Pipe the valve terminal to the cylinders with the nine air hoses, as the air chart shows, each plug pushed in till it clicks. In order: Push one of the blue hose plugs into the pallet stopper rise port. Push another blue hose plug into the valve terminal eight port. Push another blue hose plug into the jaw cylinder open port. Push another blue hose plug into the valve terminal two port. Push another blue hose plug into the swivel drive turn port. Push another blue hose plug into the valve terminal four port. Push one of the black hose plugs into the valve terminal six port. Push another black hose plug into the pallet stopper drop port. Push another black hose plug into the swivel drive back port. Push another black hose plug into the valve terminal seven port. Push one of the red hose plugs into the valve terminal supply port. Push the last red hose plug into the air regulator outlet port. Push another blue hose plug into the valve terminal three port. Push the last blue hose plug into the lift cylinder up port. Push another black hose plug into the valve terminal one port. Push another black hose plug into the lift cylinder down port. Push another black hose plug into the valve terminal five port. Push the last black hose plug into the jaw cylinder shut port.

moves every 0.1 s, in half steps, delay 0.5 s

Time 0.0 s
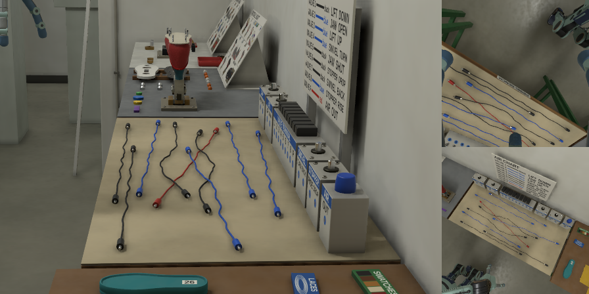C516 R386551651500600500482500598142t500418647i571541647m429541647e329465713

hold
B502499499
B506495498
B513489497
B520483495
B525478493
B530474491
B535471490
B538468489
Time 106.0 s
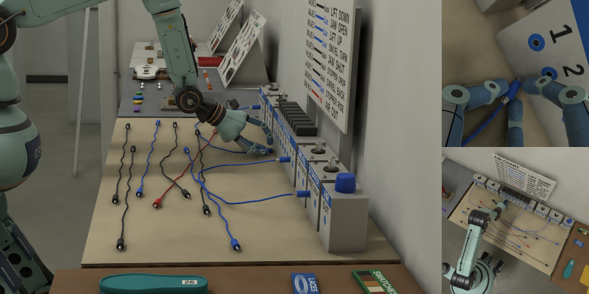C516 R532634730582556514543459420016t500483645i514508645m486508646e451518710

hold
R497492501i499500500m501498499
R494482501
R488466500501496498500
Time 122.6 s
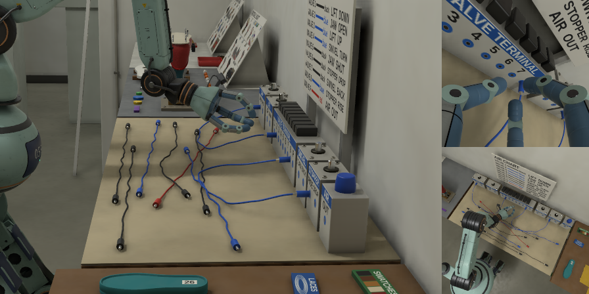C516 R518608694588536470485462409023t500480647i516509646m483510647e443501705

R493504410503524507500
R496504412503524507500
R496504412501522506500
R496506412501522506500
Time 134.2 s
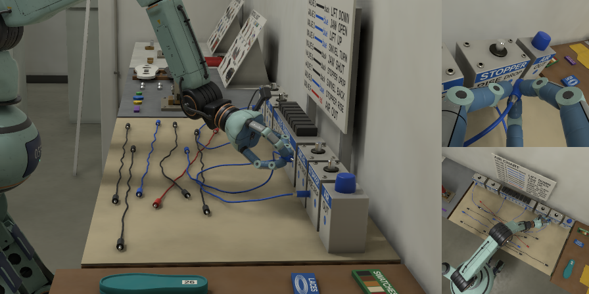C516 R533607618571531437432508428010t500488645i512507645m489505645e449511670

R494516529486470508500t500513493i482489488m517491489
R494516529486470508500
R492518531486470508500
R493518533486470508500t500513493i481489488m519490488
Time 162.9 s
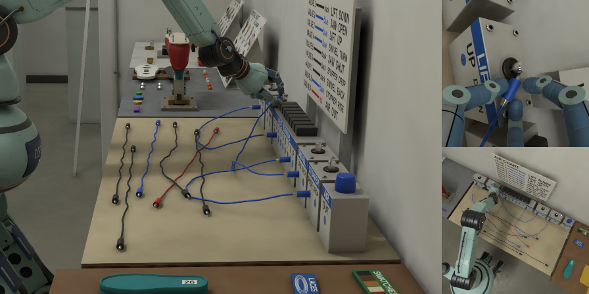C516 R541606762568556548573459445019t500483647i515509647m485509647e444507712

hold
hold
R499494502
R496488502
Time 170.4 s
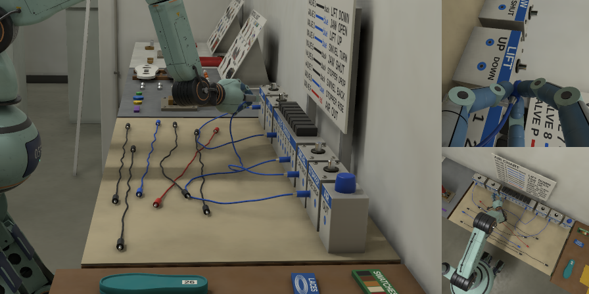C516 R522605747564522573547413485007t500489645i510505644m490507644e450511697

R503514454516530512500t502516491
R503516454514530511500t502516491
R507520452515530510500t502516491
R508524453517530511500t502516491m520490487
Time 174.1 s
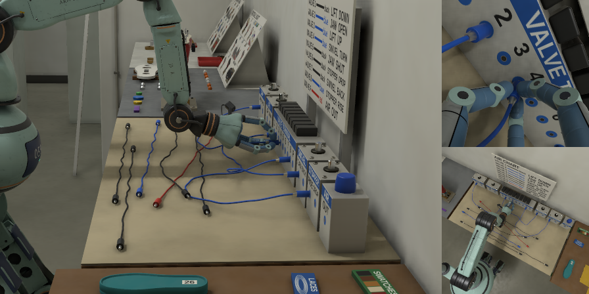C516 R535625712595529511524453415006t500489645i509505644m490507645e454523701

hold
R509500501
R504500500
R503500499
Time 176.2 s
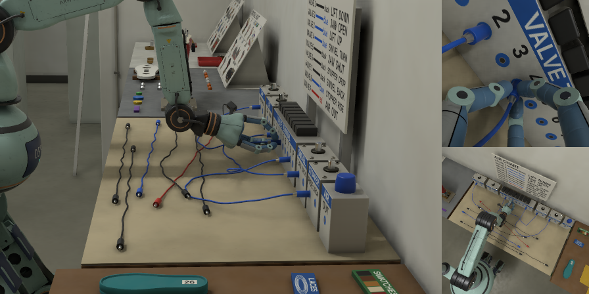C516 R535625712595529511524453415009t500487646i510505645m489507645e454523701

R477454526494464506500t500501500
R474476531494462506500
R470494533494462506500
R467502541494462506500
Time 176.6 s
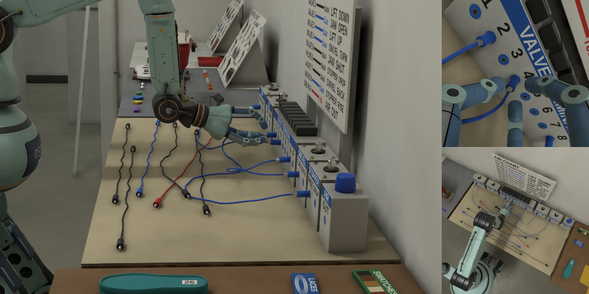C516 R526616714593531520533451419026t500479647i518511647m482510647e449510697

R465502549494462506500
R460502555494462506500
R459504557494462506500
R461506558494462506500
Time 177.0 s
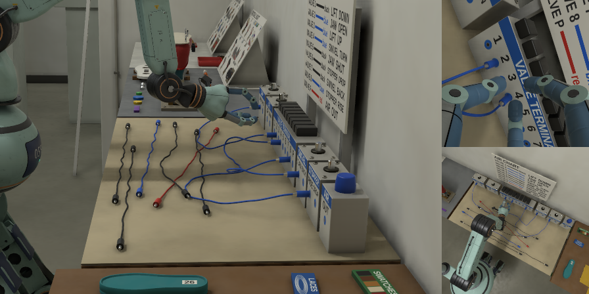C516 R519608721584536542555450433024t500480647i517510647m482510647e445501692

R460508560494464506500
R463508562493464507500
R466508566493462507500
R465508568494462506500
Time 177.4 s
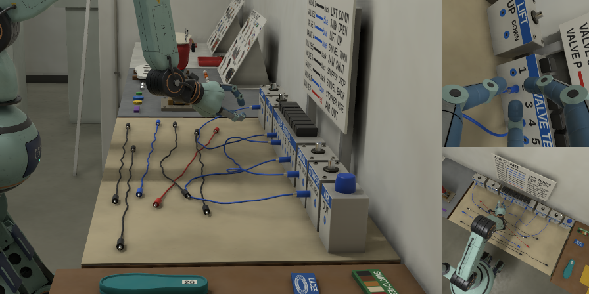C516 R512609730570541559571450450024t500480647i517510646m482510647e444500692

R461510570494462506500
R462512568494464506500
R466516566494464506500
R468534558494468506500
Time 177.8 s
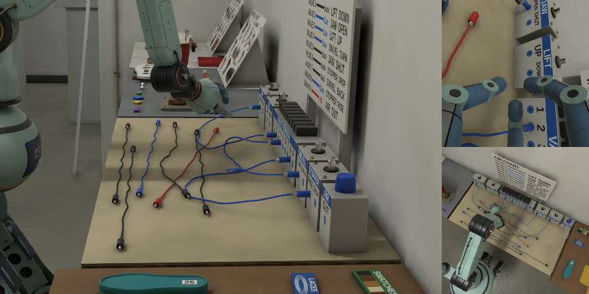C516 R502611746547547574584452477024t500480647i517510646m482510647e443499696

R469554549496472507500
R475562536497478505500
R483558523499486502500
R491544514500492500500
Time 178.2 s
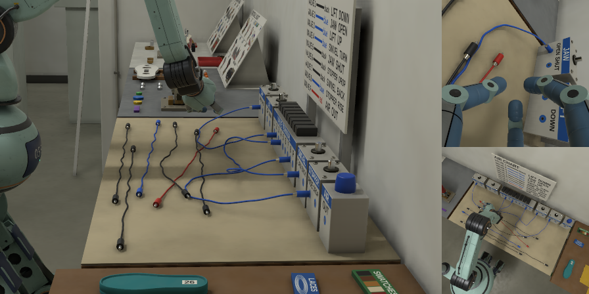C516 R493613761524552582589455503024t500480647i517510646m482510647e444502702

R495528508499496502500
R497512505
R499504502
hold
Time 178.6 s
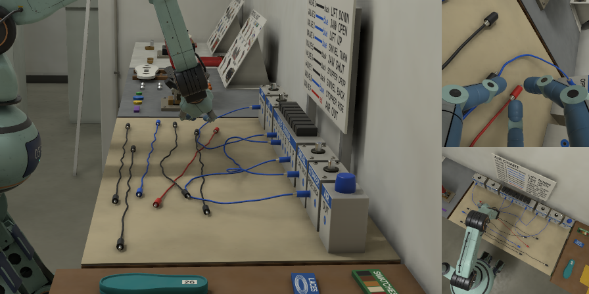C516 R487625771506556583588459522024t500480647i517510646m482510647e449512708

hold
R499502502499498497500
R500506504
R498508503
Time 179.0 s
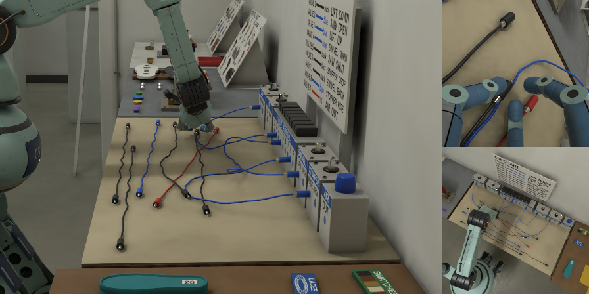C516 R485630773503556583588459525024t500480647i517510646m482510647e450516709

R494508501
R493506500
R490504501
R487502501
R488502500
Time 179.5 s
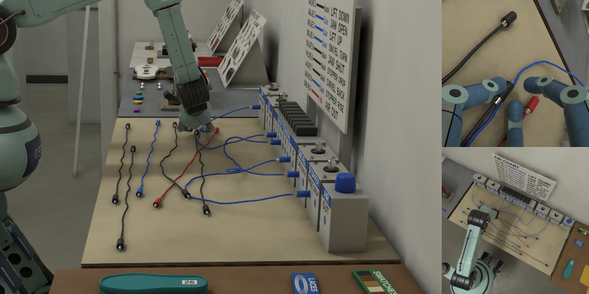C516 R485631773503556583587458525024t500480647i517510646m482510647e450517710

R488502500
R488500500
R488500500
R488500500
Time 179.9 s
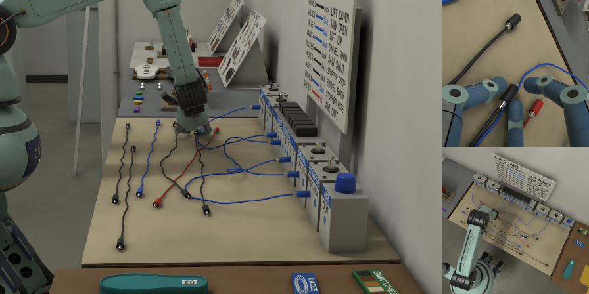C516 R483632773503556583587458525024t500480647i517510646m483510647e450517710

R490500501
R490500501
R493502500
hold
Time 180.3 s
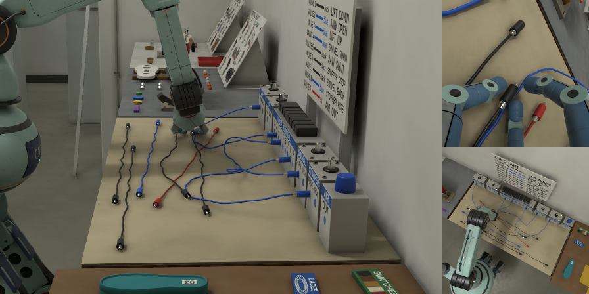C516 R481632773503556583587458525024t500480647i517510646m483511647e450516710

hold
hold
R498500499
R497498498500496500500
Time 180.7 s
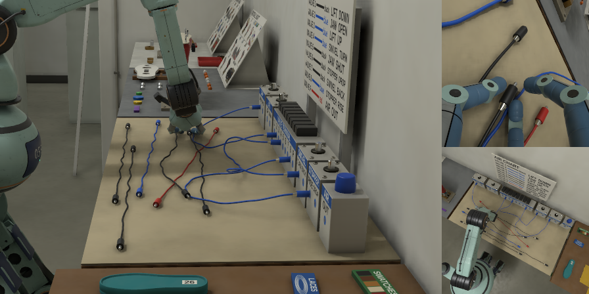C516 R479632774503556583587458525024t500480647i517510646m483511647e449515711

R497500498500492500500
R496502500500488500500
R494504501500486500500t500503499i498499499m503498499
R497504501500486500500t500506497i493496497m507495496
R498504499500488500500t500508497i491495496m510494495
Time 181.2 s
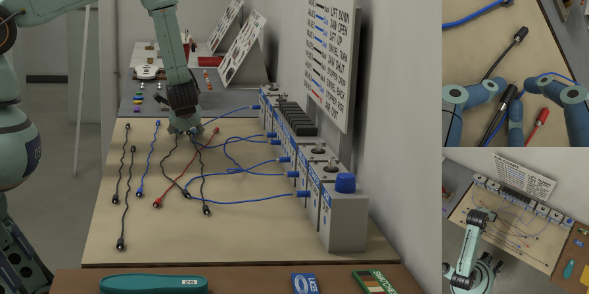C516 R478632773502556583587458526024t500480647i517510646m483511647e449515711

R500504500499490502500t500499501i501500501m499500501
R500504500499492502500
R500504500500496500500i505503503m494503503
R499504502t500498501
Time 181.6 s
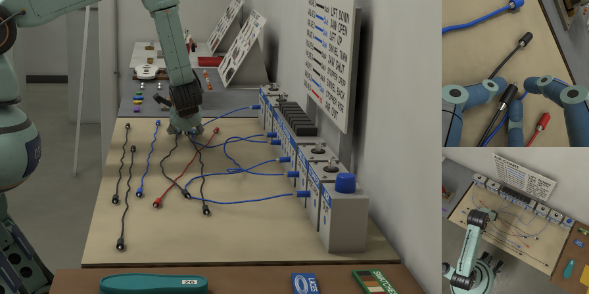C516 R477633773495556583584458534022t500481647i516509646m484510647e450517710

Rm496501501
Rm495501502
Rt500497501
hold
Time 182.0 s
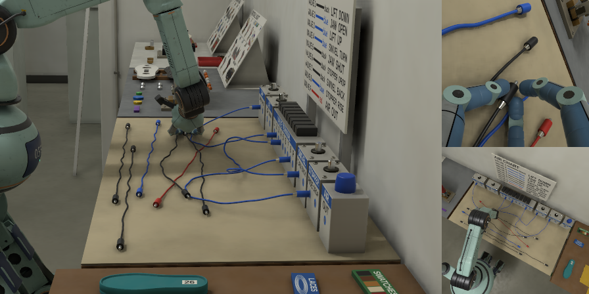C516 R477634773489556582582459539016t500483646i514507645m487508646e451519710

Rm495501502
hold
R500502500t500497501m494501501
R500498500
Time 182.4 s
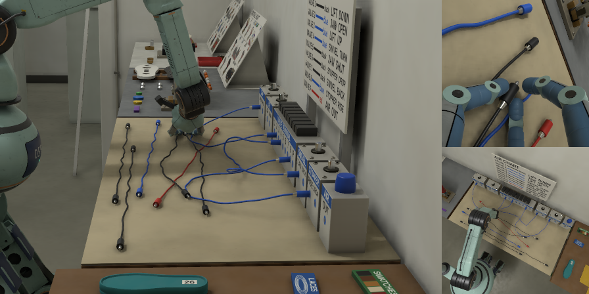C516 R477634773489556582582459539018t500483646i515509647m486509646e451519710

R501498498t500497501
hold
R501502498t500502499i497498499m501498499
R499504497t500506498i493496497m507496497
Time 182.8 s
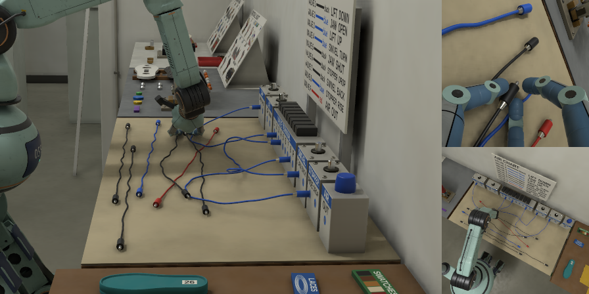C516 R477634773489556582582459539019t500483646i515509647m485509647e451519710

hold
Rt500505498m505496498
hold
hold
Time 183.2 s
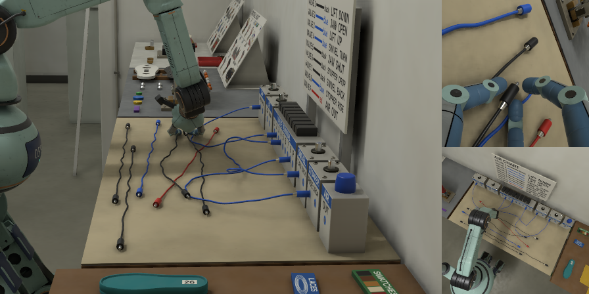C516 R477633773489556582582459540022t500480647i515509647m483510647e451518710

hold
Rm503497499
hold
Rt500503499i499499499
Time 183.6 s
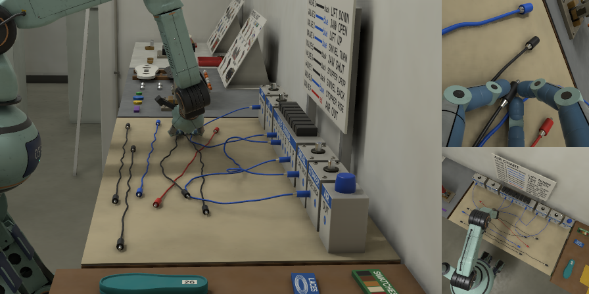C516 R477634773489556582582459539011t500485646i509505644m488508645e451519710

hold
hold
R500502500i499500500
R501504498
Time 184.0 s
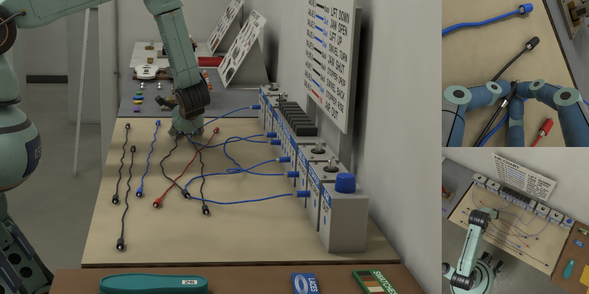C516 R477634773489556582582459539010t500485645i509505644m488508645e451519710

R501504498i500500501m502497499
R500502500
R500492500
R500480500
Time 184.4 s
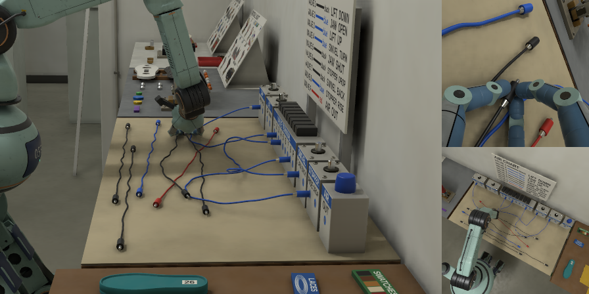C516 R477634773489556582582459539009t500485645i508504643m489508645e451519710

R503466499501500498500t500502500
R508456498502500494500
R524450496502500485500
R539448494503500476500
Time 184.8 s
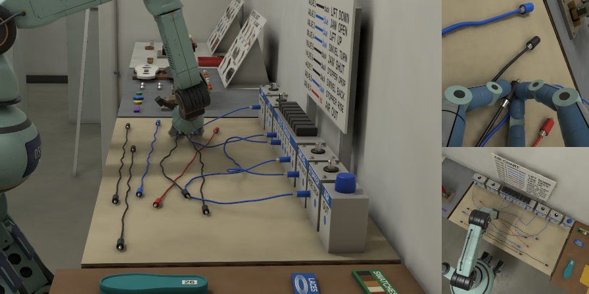C516 R477634772489556582582459539009t500486645i508505644m490509645e451519710

R550450491505502470500
R559456490506502468500
R562458487506502471500
R562458487505502473500
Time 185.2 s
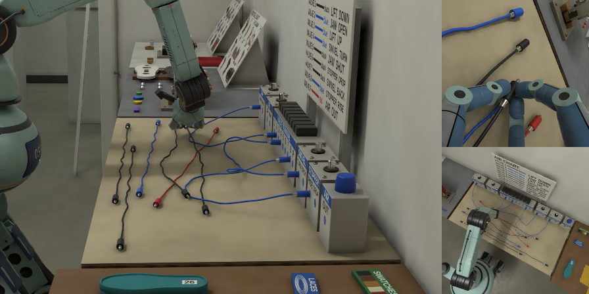C516 R478626772491556582581455539009t500485646i508504644m489508645e448511708

R562456487505502473500t500504499
R561456486504502474500
R561460489503502476500
R563466490503502476500
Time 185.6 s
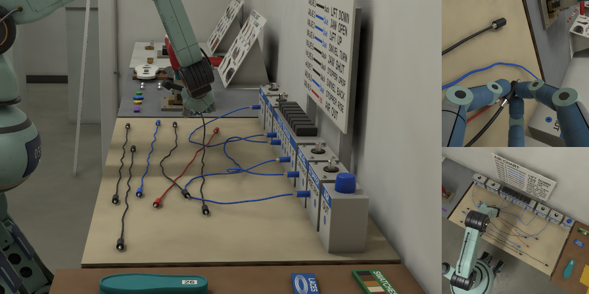C516 R490615770504554584569437537009t500485646i508504644m489508645e446506705

R569480489506502475500
R571492488506502475500
R574502492504504474500
R573510496503504476500
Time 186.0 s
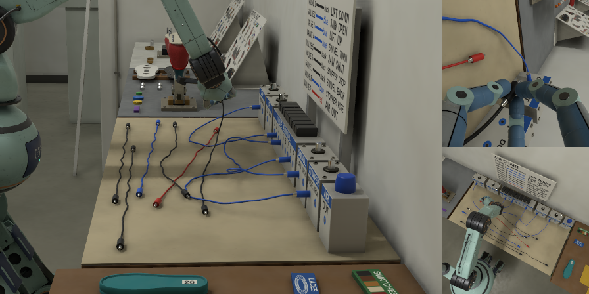C516 R504606767515549586555424534009t500486647i508504644m489508646e445504702

R562520499503502483500
R548526499503502488500
R529524502
R515516502
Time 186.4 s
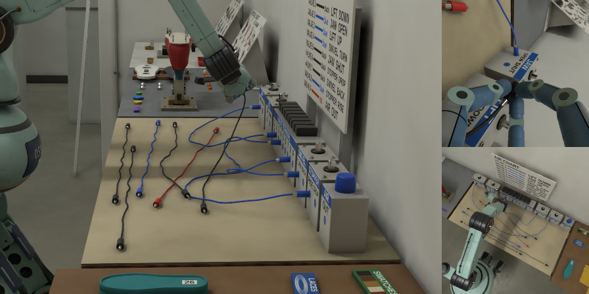C516 R518602765523543587543415531009t500486647i508504644m489508646e448508700

R506508502
R502502501499502497500
hold
R498500499500500500500
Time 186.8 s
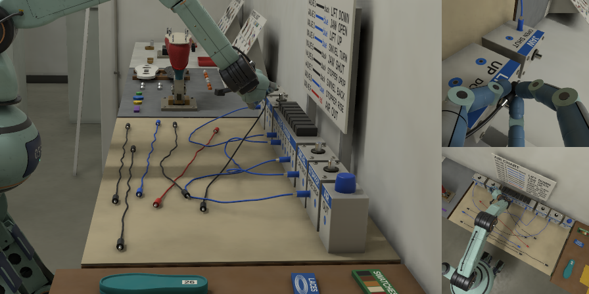C516 R532605765530538588531409528009t500486647i508504644m489508646e453519700

Ri499500500m504498499
R500500500
hold
R502502501m502497499
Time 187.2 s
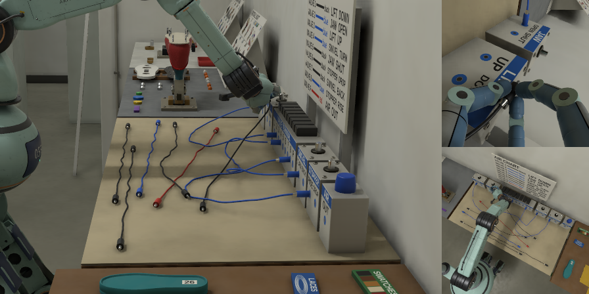C516 R534607765531537587530409528009t500486646i508504644m489508646e454522700

R506502502
R506504502i501500501
R504506500m501497499
R504506500
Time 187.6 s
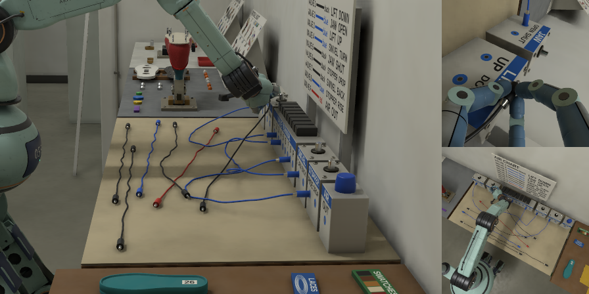C516 R534607765531537587530409528008t500486646i507504644m490509646e454522700

R506508502
R508508503
R508510503m498494500
R508510503
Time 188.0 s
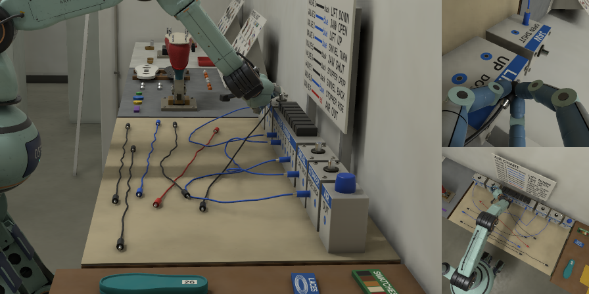C516 R534608765531537587530409528008t500487646i508505645m490509646e454523700

R509512501
hold
R503510502i498497499
hold
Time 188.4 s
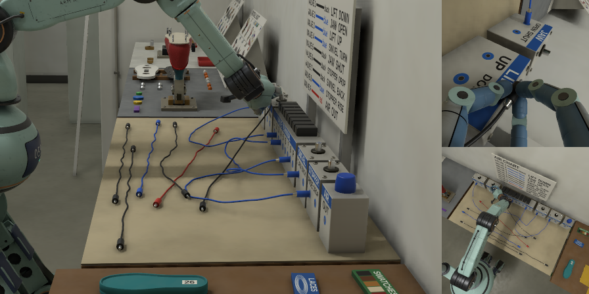C516 R535609765531537588529409528008t500487646i509505645m492511645e455525700

Rm502493498
hold
hold
Rt500503499i493494496m506491496
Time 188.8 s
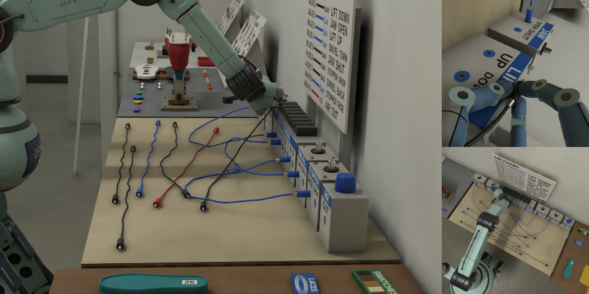C516 R536609765531537588529408528012t500488646i510508646m488511647e455526700

Rt500507496i486489491m513486491
Rt500513493i480485485m520483485
Rt500513492i479485484m521483484
Rt500513493
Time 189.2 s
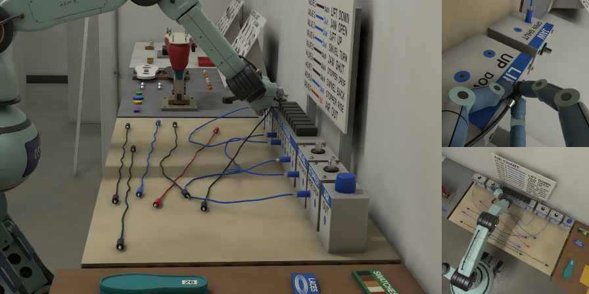C516 R536609765531537588529408528012t500488646i510508646m488511647e455526700

Ri479486485m520484485
Ri480487486m520484486
R502508501
R499506502
